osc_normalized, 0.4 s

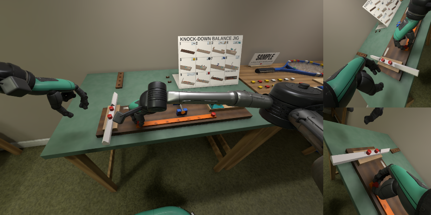R 462 17 48, 0 0 -100, 87 49 0, 11, tips 15 34 124, 24 59 125, 6 61 125, -10 41 61, -21 40 55. L 468 214 148, 0 0 -100, -82 58 0, 31, tips 15 -24 124, 24 -70 126, 6 -70 125, -10 -40 66, -21 -39 59. Base. Head -10 36. Camera 149 -15 432, 70 -14 -70, -17 -98 3

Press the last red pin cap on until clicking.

[0.005, -0.001, 0.003, 0.000, 0.000, 0.000, 0.78, 0.001, -0.033, 0.010, 0.003, 0.016, 0.001, 0.001, 0.021, 0.011, 0.001, 0.004, -0.001, -0.003, -0.001, -0.004, 0.000, 0.000, 0.000, 0.000, 0.000, 0.000, 0.35, 0.000, 0.000, 0.000, 0.000, 0.000, 0.000, 0.000, 0.000, 0.000, 0.000, 0.000, 0.000, 0.000, 0.000, 0.000, 0.000, 0.000, 0.000, 0.000, 0.000]
